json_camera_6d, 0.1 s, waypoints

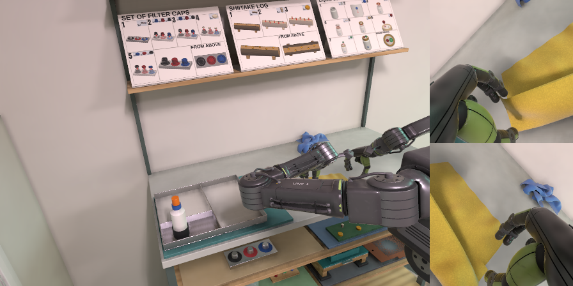R 578 117 1118, 7 87 48, -44 -41 80, 46, tips 15 17 124, 24 78 125, 6 78 125, -10 40 66, -21 39 59. L 371 155 1083, 6 87 48, 17 47 -87, 46, tips 15 -16 124, 24 -78 125, 6 -77 125, -10 -41 66, -21 -39 60. Base. Camera 699, -9 -91 -41
{"right": {"position": [0.578, 0.117, 1.118], "rotation": [-0.893, 0.269, -0.360, -0.444, -0.406, 0.798], "gripper": 0.046, "thumb": [0.015, 0.017, 0.124], "index": [0.024, 0.078, 0.125], "middle": [0.006, 0.078, 0.125], "ring": [-0.010, 0.040, 0.066], "little": [-0.021, 0.039, 0.059]}, "left": {"position": [0.371, 0.155, 1.083], "rotation": [0.984, -0.131, 0.117, 0.165, 0.470, -0.867], "gripper": 0.046, "thumb": [0.015, -0.016, 0.124], "index": [0.024, -0.078, 0.125], "middle": [0.006, -0.077, 0.125], "ring": [-0.010, -0.041, 0.066], "little": [-0.021, -0.039, 0.060]}, "base": [0.000, 0.000, 0.000]}

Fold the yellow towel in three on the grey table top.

{"right": {"position": [0.573, 0.103, 1.145], "rotation": [-0.905, 0.258, -0.339, -0.419, -0.395, 0.817], "gripper": 0.050, "thumb": [0.015, 0.015, 0.124], "index": [0.024, 0.080, 0.125], "middle": [0.006, 0.080, 0.125], "ring": [-0.010, 0.040, 0.066], "little": [-0.021, 0.039, 0.058]}, "left": {"position": [0.365, 0.138, 1.116], "rotation": [0.988, -0.124, 0.091, 0.138, 0.456, -0.879], "gripper": 0.050, "thumb": [0.015, -0.014, 0.124], "index": [0.024, -0.080, 0.125], "middle": [0.006, -0.079, 0.125], "ring": [-0.010, -0.041, 0.066], "little": [-0.021, -0.039, 0.059]}, "base": [0.000, 0.000, 0.000]}
